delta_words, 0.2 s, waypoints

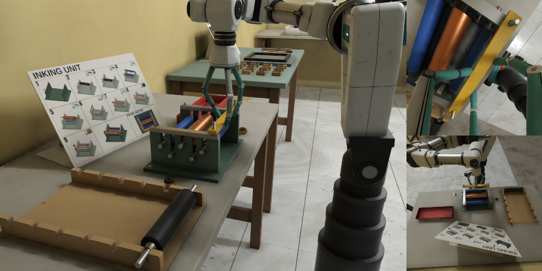R 57 321 961, 0 100 0, 95 0 -33, 57, tips 0 -10 197, 42 22 200, -42 22 200. Camera 457, 0 37 93, 100 0 0

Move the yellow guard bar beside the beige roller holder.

R up 7 near 1 close 15t500509497i497492499m504492499
